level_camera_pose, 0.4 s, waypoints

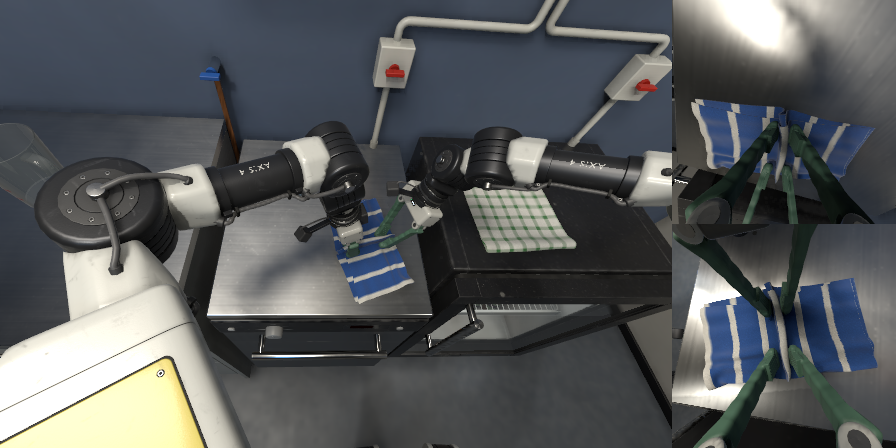R 166 640 381, -41 90 -12, -29 0 96, 16. L 82 641 355, 20 98 7, -29 -1 96, 15. Camera 1498, 6 84 55, 100 -7 0
R541660345459590488471500596016 L520660339520598507471499596015

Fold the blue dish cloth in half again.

R541661345459591488471500596016 L520661339520598506471500596015
